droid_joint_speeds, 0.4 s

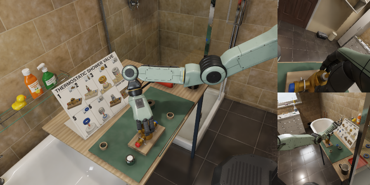R joints -18 52 42 36 -107 -106, 639 292 921, 0 0 -100, -65 76 0, 45, tips 20 21 149, 30 85 150, 8 86 150, -14 48 80. Torso joints 669. Camera 342 872 1691, 36 -67 -65, -91 -41 -9

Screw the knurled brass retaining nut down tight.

[0.00, 0.00, 0.01, 0.00, 0.00, 0.00, 0.77, 0.003, 0.048, -0.008, -0.001, -0.016, -0.003, 0.000, -0.021, -0.005, 0.000, 0.000, -0.013, 0.000]
